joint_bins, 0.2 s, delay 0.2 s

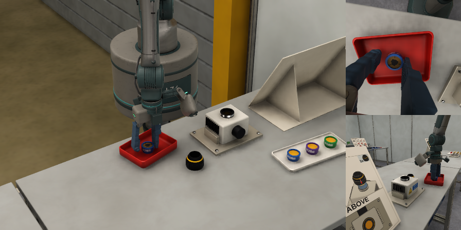R joints 31 40 119 0 20 -25, 427 -239 28, 0 0 -100, 10 100 0, 52. Torso joints 255. Base. Camera 1738 -910 1082, -73 42 -54, 50 86 -1

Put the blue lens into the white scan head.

127 118 128 128 138 129 157 128 128 128 128
